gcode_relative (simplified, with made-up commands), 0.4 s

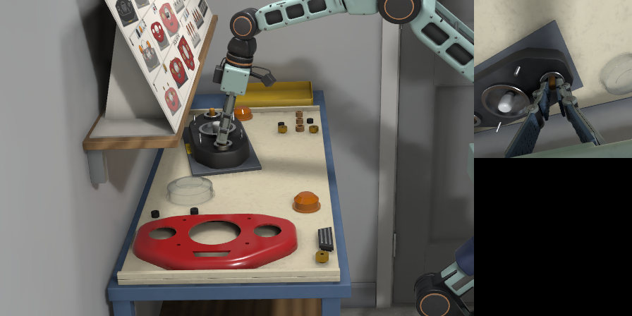R 700 -67 97, 26 0 -97, 0 100 0, 13. Base. Camera 524 1719 809, 7 -91 -40, -100 -6 -5

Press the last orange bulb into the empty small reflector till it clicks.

G91 G1 X0.2 Y0.0 Z5.8 A0.0 B0.0 C0.0 S6.7
